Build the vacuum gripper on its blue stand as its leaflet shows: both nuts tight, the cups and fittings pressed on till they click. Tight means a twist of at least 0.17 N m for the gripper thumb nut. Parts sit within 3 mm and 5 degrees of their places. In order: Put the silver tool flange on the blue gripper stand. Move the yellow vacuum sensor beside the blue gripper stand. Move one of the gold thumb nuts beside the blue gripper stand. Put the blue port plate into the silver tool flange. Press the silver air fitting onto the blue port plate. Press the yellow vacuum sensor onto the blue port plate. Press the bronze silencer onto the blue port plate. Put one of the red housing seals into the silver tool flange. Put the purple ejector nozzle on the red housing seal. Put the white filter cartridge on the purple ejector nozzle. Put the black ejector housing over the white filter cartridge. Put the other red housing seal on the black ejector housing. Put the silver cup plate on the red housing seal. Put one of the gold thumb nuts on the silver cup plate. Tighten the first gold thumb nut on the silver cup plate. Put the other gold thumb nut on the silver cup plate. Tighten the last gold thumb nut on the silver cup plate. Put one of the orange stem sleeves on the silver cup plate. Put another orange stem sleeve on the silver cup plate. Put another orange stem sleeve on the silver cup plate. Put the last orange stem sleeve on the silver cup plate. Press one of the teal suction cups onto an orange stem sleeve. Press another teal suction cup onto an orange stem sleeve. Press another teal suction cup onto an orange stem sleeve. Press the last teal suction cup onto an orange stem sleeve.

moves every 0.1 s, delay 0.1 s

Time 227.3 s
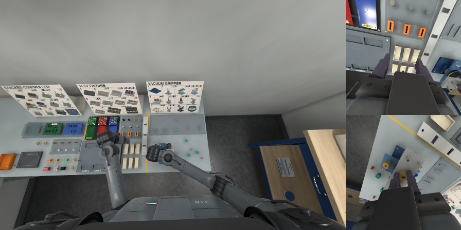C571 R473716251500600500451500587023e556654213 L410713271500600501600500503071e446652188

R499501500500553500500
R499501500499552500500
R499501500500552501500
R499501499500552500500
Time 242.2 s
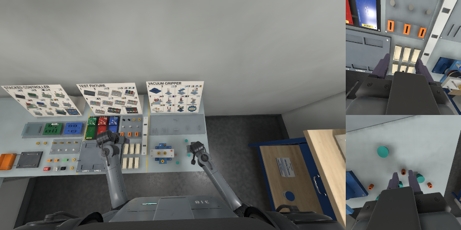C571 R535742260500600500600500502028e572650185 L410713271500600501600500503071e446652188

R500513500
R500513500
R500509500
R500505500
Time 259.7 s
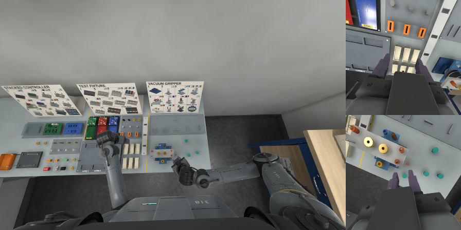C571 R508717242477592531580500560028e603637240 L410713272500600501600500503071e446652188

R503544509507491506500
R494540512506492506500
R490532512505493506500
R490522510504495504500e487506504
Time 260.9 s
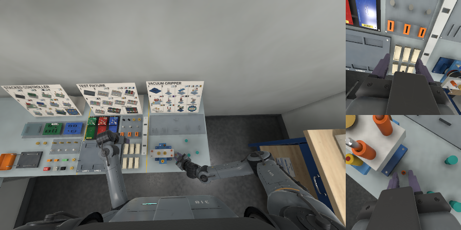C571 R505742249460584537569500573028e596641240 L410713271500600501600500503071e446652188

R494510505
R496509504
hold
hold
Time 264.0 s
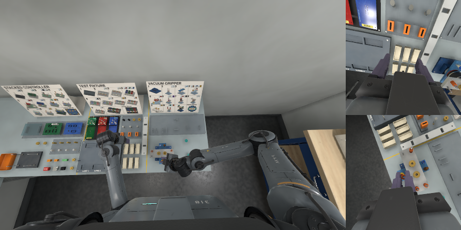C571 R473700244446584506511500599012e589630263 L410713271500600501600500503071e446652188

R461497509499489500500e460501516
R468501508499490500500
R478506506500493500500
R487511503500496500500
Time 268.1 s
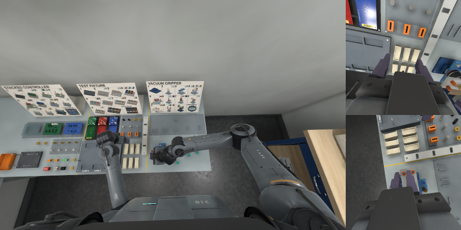C571 R467700250451587498498500600019e577628270 L409713271500600501600500503071e446652188

R547483516500500491500e524478513
R548486517500500490500e524478510
R548489517500500490500e524478508
R548490517500500491500e525477507
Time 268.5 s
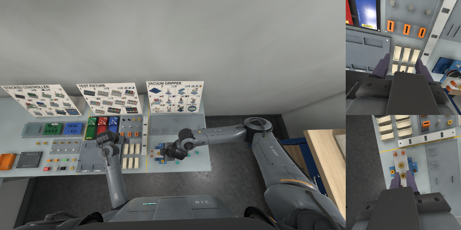C571 R486694256461592499498500600019e588619274 L410713271500600501600500503071e446652188

R549491516500499491500
R550492514500499490500
R549494514500500490500
R549495516500500491500
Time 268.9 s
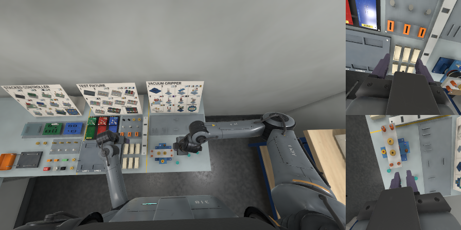C571 R507690263474597499497500600019e599609275 L410713271500600501600500503071e446652188

R551495517500500491500
R551496516500500490500e524478495
R549498516500500490500
R545502515501500491500
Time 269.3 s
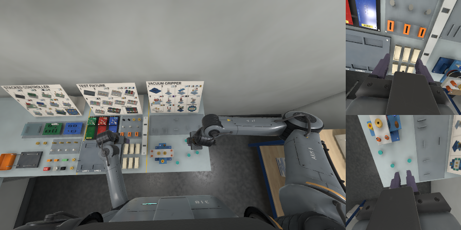C571 R529689270488599499497500600019e611600272 L410713271500600501600500503071e446652188

R540506513500500493500
R530509510500500494500
R519512507500500495500
R509511502
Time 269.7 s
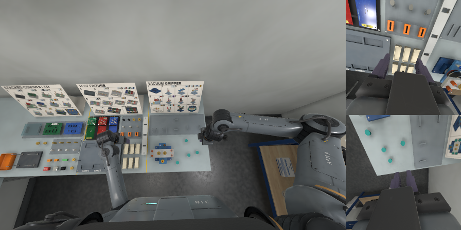C571 R545692275498600500497500600019e616599268 L410713272500600501600500503071e446652188

hold
hold
hold
hold
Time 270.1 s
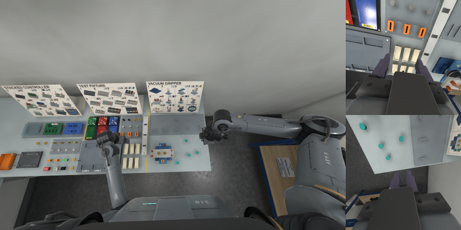C571 R546694275500600499497501600019e616599268 L410713271500600501600500503071e446652188

R498500501501500500500
R492500503502500501500
R484500506504499504500
R477500510506498506500e497510498
R470499513507498507500e495515497
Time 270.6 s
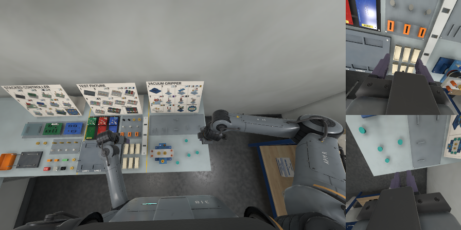C571 R540694278494600505496495600019e615602268 L410713271500600501600500503071e446652188

R464496515509499509500e494517495
R459493519511500510500e493519494
R457491522513501510500e492523492
R457487525514503511500e491526489
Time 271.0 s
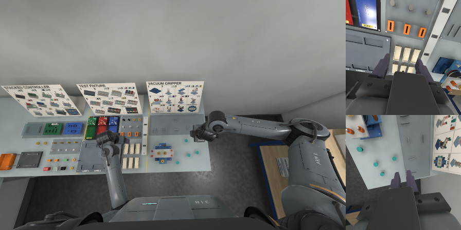C571 R523691286481596521497478598019e611610266 L410713271500600501600500503071e446652188

R460483527514505510500e491528486
R466480530515508509500e490529482
R473478532515512508500e490530479
R485478532513515506500e489531475
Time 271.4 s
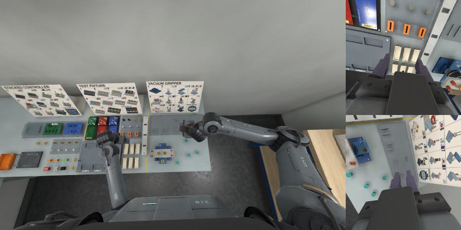C571 R507683299472586543513459590019e606623259 L410713271500600501600500503071e446652188

R498479531511518503500e488531472
R510483528508522501500e487530469
R521489522503524500500e487528466
R529495514499525499500e486525465
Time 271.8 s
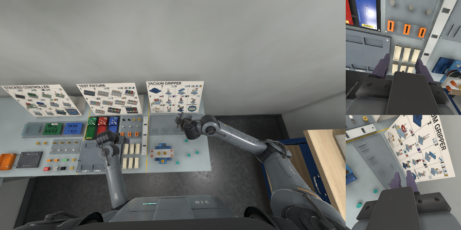C571 R510676310484580558537450579019e599637245 L410713271500600501600500503071e446652188

R533500504495526499500e485523464
R533505495492525501500e483522463
R530508487490525504500e481519461
R527511480488525506500e478517460
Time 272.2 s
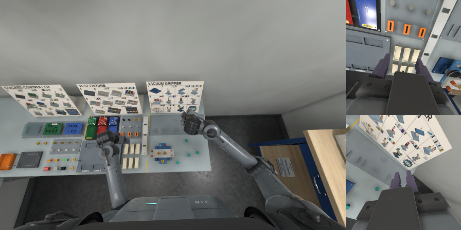C571 R524677311504586552565458564019e591648227 L410713271500600501600500503071e446652188

R523513475487524508500e476513458
R521515472487523509500e476510458
R521516469487522509500e476507459
R520516468487521508500
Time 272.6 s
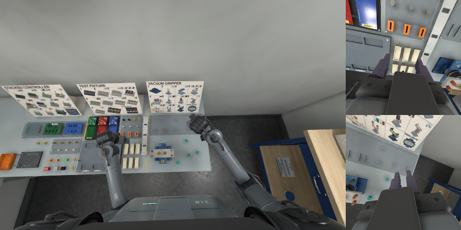C571 R534683300507595531588479543019e579653207 L410713271500600501600500503071e446652188

R519516467488520507500
R518515468489518505500
R517513470490515504500
R514511474491513504500
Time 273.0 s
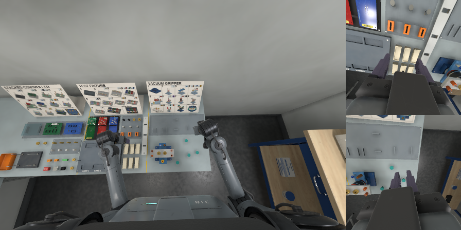C571 R543690285503599511598495518019e570652193 L410713271500600501600500503071e446652188

R511509477492511503500
R508507482495508502500
R505504489497505501500
R502502495498502500500
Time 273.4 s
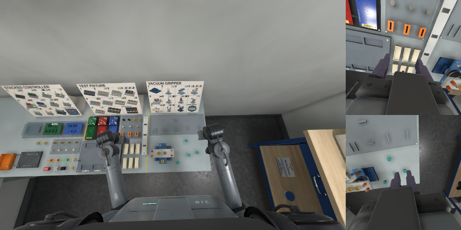C571 R548694276500600501600500503019e565651186 L410713271500600501600500503071e446652188

R501500499
hold
R500500500
hold
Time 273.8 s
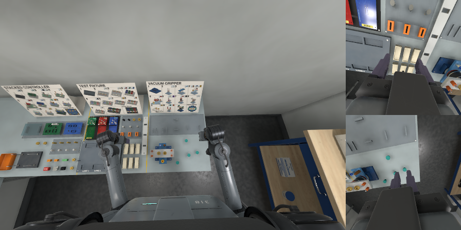C571 R548694275500600500600500502019e565651186 L410713271500600501600500503071e446652188

R497502500500500500520
R492505500
R487513501
R482525502
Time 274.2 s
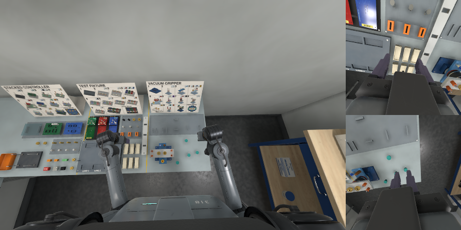C571 R545697276500600500600500502032e566651187 L410713271500600501600500503071e446652188

R479534502
R477539501
R476542501
R478544501
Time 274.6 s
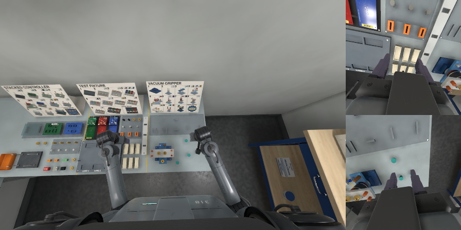C571 R535714276500600500600500502039e568652192 L410713271500600501600500503071e446652188

R480543502
R483541502
R487535501
R491529500
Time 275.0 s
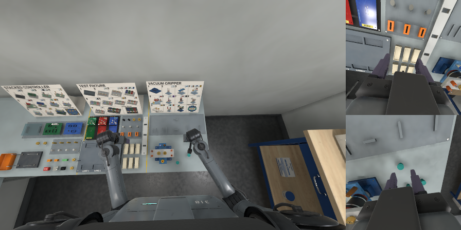C571 R527732277500600500600500502039e567653198 L410713271500600501600500503071e446652188

R495523499
R498517499
R500510499
R500504500
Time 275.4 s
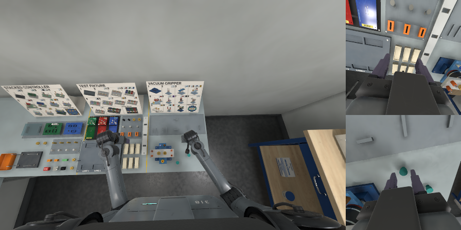C571 R526740277500600500600500502039e565654200 L410713271500600501600500503071e446652188

hold
hold
R501507501
R501515501
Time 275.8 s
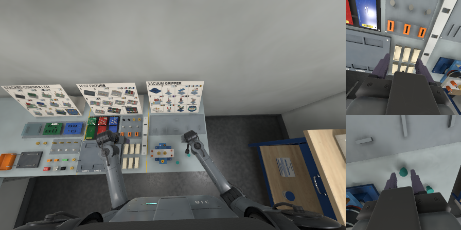C571 R526742277500600500600500502039e565654201 L410713271500600501600500503071e446652188

R501515501
R500511500
R500506500
R500502500
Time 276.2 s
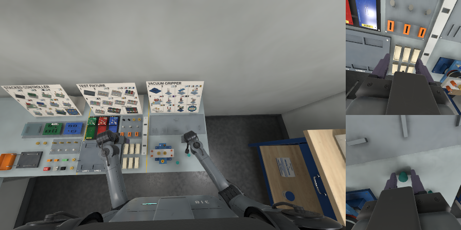C571 R526747277500600500600500502039e564654203 L410713271500600501600500503071e446652188

hold
R500500500500500500473
hold
hold
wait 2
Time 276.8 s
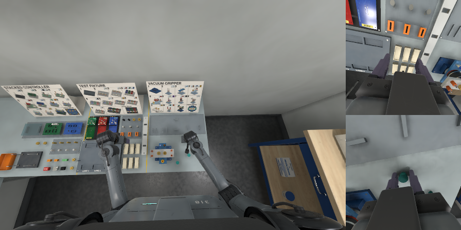C571 R526747277500600500600500502023e564654203 L410713271500600501600500503071e446652188

hold
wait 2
R500494500
R499487499
R497479497
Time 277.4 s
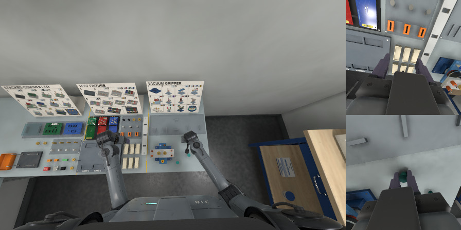C571 R526745277500600500600500502022e564654202 L410713271500600501600500503071e446652188

R493473494
R487467490
R481463487
R478462485
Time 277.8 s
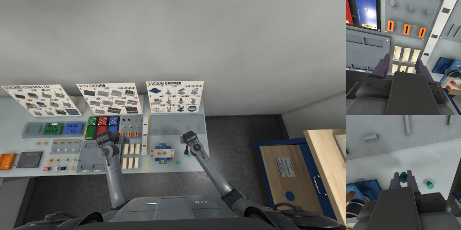C571 R521730273500600500600500502022e568653198 L410713271500600501600500503071e446652188

R475462484
R473464482
R472466482
R473469482
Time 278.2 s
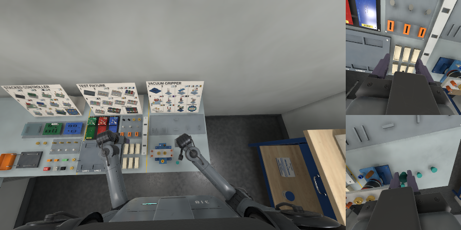C571 R509713265500600500600500502022e573653201 L410713271500600501600500503071e446652188

R475471484
R478477485
R480483487
R485495491
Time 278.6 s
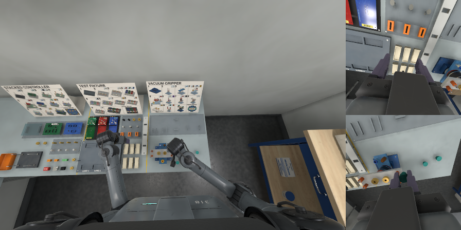C571 R500704259500600500600500502022e573654206 L410713271500600501600500503071e446652188

R491506495
R496510498
R499509499
R500505500
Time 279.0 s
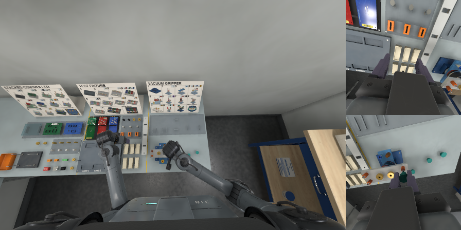C571 R497706257500600500600500502022e571654207 L410713271500600501600500503071e446652188

hold
hold
R500503500
R500505501
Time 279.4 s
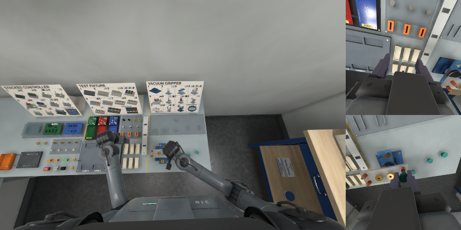C571 R496707257500600500600500502022e571654206 L410713271500600501600500503071e446652188

R500505501
R499504500
R499504500
R500504500
